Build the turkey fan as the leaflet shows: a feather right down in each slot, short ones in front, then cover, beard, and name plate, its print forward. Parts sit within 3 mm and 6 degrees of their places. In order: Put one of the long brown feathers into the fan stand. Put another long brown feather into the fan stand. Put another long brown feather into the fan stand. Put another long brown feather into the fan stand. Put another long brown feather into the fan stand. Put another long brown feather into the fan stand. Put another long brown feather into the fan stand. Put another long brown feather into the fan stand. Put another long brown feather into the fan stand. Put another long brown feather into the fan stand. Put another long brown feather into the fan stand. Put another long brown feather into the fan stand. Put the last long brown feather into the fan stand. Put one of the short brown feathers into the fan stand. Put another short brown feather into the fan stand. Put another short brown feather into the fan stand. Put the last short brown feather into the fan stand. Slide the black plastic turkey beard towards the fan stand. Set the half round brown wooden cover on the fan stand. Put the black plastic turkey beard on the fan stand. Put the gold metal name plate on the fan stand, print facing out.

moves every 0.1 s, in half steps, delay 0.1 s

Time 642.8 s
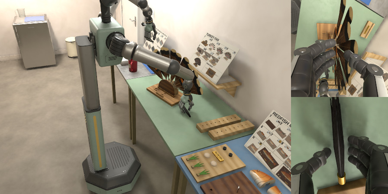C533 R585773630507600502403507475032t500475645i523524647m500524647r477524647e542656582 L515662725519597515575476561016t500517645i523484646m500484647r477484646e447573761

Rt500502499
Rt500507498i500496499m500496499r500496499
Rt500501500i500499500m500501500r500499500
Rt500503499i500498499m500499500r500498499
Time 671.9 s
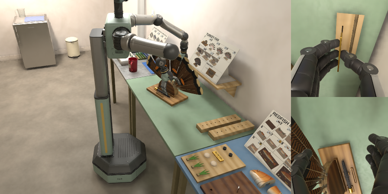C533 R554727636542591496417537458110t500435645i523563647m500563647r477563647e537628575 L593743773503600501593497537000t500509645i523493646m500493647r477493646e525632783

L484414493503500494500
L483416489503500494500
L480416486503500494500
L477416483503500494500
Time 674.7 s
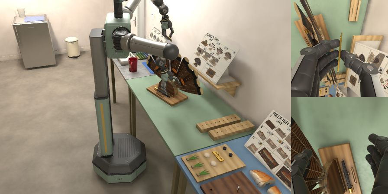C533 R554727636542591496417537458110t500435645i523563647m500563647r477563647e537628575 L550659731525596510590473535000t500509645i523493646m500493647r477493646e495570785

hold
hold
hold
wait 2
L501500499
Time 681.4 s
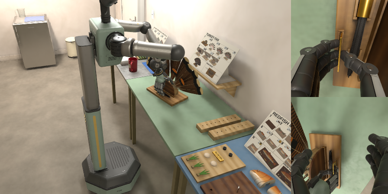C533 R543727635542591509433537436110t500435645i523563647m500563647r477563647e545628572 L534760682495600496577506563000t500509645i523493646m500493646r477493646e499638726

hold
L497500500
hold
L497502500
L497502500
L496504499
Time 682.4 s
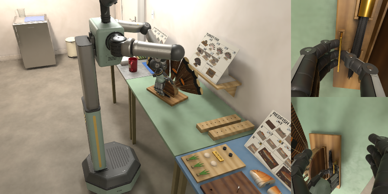C533 R543727635542591509433537436110t500435645i523563647m500563647r477563647e545628572 L534762682495600496577506563000t500509645i523493646m500493646r477493646e499640725

L499506501
L497504500t500490495i500503499m500507497
L496504501
hold
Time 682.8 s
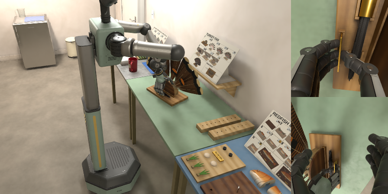C533 R543727635542591509433537436110t500435645i523563647m500563647r477563647e545628572 L534764682495600496577506563000t500509645i523492646m500493646r477493646e499641725

L499502501
L497502500
L497502500
L497498500
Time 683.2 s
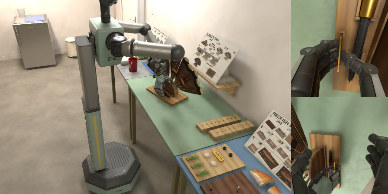C533 R543727635542591509433537436110t500435645i523563647m500563647r477563647e545628572 L534764682495600496577506563000t500508644i523492646m500493646r477493646e499641725

hold
hold
hold
hold
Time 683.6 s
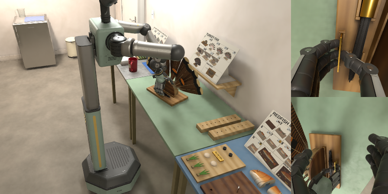C533 R543727635542591509433537436110t500435645i523563647m500563647r477563647e545628572 L534764682495600496577506563000t500508644i523492646m500493646r477493646e499641725

hold
Lt500493496i500503499m500506497r500504498
Lt500497499i500501500m500502499r500502500
Lt500501500i500499500m500499500r500499500
hold
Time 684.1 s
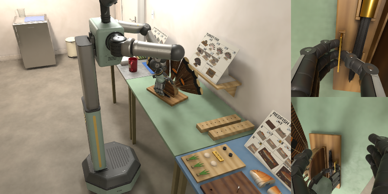C533 R543727635542591509433537436110t500435645i523563647m500563647r477563647e545628572 L534764682495600496577506563000t500509645i523492647m500492646r477492647e499641725

Lt500501500i500499500m500499500r500499500
Li500499500m500499500r500499500
Lt500502500i500497500m500497500r500497500
Lt500504500i500496500m500496500r500496500
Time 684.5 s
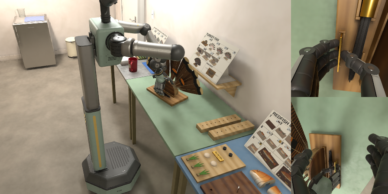C533 R543727635542591509433537436110t500435645i523563647m500563647r477563647e545628572 L534764682495600496577506563003t500511645i523490647m500490647r477491647e499641725

hold
hold
hold
Lt500501500m500499500r500499500
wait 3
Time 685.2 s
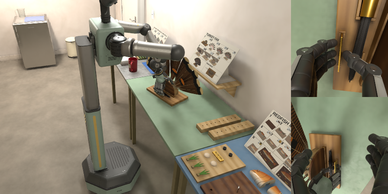C533 R543727635542591509433537436110t500435645i523563647m500563647r477563647e545628572 L534764682495600496577506563010t500515645i523487647m500487647r477487647e499641725

hold
L497498503
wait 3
L496492501
L496484501
L499476501
L497470500t500502500i500498500m500499500r500499500
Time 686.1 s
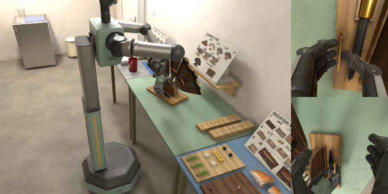C533 R543727635542591509433537436110t500435645i523563647m500563647r477563647e545628572 L534762682495600496577506563010t500515645i523487647m500487647r477487647e499639726

L493464496
L489460492501500499500
L481452488504500496500t500504500i500497500m500496500r500496500
L474446486506500491500t500501500i500499500m500498500r500498500
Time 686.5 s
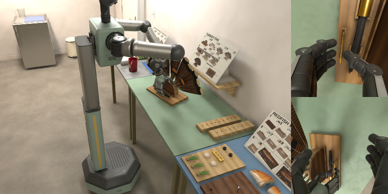C533 R543727635542591509433537436110t500435645i523563647m500563647r477563647e545628572 L533756681496600497577505563013t500516645i523485647m500486647r477486647e499635727

L460446495506500491500t500504500i500496500m500495500r500495500
L449450506506500494500t500501500i500499500m500499500r500499500
L442454516506500494500t500505500i500495500m500496500r500496500e489458526
L440462525506500494500t500501500i500499500m500499500r500499500
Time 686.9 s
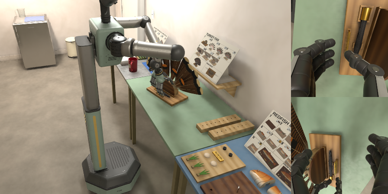C533 R543727635542591509433537436110t500435645i523563647m500563647r477563647e545628572 L524743680502600501577497563020t500519645i523483647m500482647r477482647e497624733

L435468529506500494500t500504500i500496500m500496500r500496500
L434468531504500496500t500501500i500499500m500499500r500499500
L435468529504500496500t500505500i500496500m500496500r500496500
L437468528504500496500t500501500i500499500m500499500r500499500
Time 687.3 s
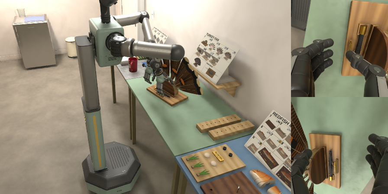C533 R543727635542591509433537436110t500435645i523563647m500563647r477563647e545628572 L512737686506600505577492563025t500522645i523480647m500479647r477479647e494619739

L437468528504500496500t500504500i500496500m500496500r500496500
L440468528506500494500t500501500i500499500m500499500r500499500
L445472525504500496500t500504500i500496500m500496500r500496500e487474513
L452476523504500496500t500501500i500499500m500499500r500499500
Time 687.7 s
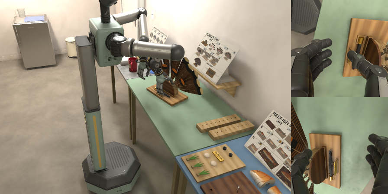C533 R543727635542591509433537436110t500435645i523563647m500563647r477563647e545628572 L499730692511599508577487563031t500525645i523477647m500477647r477477647e490614744

L459478519t500504500i500496500m500496500r500496500
L468482516503500497500t500501500i500499500m500499500r500499500
L476488510t500504500i500496500m500496500r500496500
L482492507t500507500i500494500m500494500r500494500
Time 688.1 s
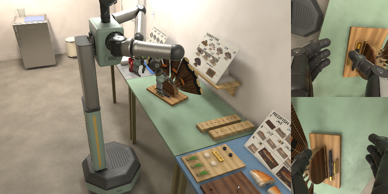C533 R543727635542591509433537436110t500435645i523563647m500563647r477563647e545628572 L491725696514599510576483562036t500528645i523474647m500474647r477474647e488609747

Lt500510500i500490500m500491500r500490500
Lt500512500i500489500m500489500r500489500
Lt500512500i500488500m500488500r500488500
Lt500513500i500488500m500488500r500488500
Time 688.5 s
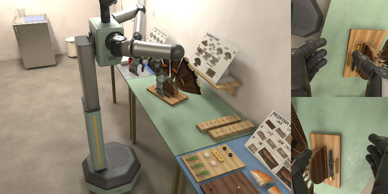C533 R543727635542591509433537436110t500435645i523563647m500563647r477563647e545628572 L489724697514599510576483562056t500537645i523464647m500464647r477464647e488609747

Lt500513500i500488500m500488500r500488500
Lt500513500i500488500m500488500r500488500
Lt500513499i500488499m500488499r500488499
Lt500512499i500488499m500488499r500488499
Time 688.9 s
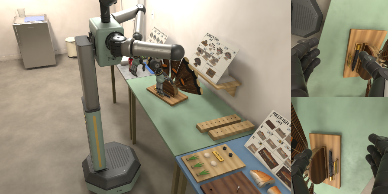C533 R543727635542591509433537436110t500435645i523563647m500563647r477563647e545628572 L489724697514599510576483562081t500550645i523451647m500451647r477451647e488609747

Lt500511500i500490500m500489500r500490500
Lt500508500i500493500m500493500r500493500
hold
hold
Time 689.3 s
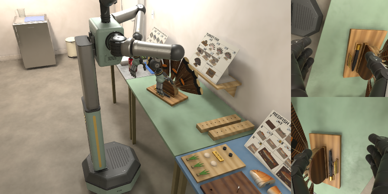C533 R543727635542591509433537436110t500435645i523563647m500563647r477563647e545628572 L489724697514599510576483562107t500562645i523438647m500438647r477438647e488609747

hold
hold
hold
hold
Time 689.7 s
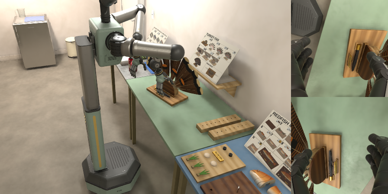C533 R543727635542591509433537436110t500435645i523563647m500563647r477563647e545628572 L489724697514599510576483562110t500565645i523437647m500437647r477437647e488609747

hold
hold
hold
hold
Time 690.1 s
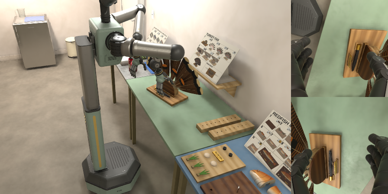C533 R543727635542591509433537436110t500435645i523563647m500563647r477563647e545628572 L489724697514599510576483562110t500565645i523437647m500437647r477437647e488609747

hold
hold
hold
hold
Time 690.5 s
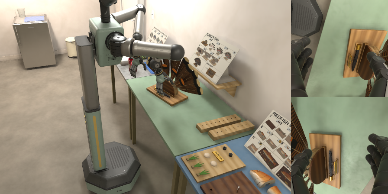C533 R543727635542591509433537436110t500435645i523563647m500563647r477563647e545628572 L489724697514599510576483562110t500565645i523437647m500437647r477437647e488609747

done
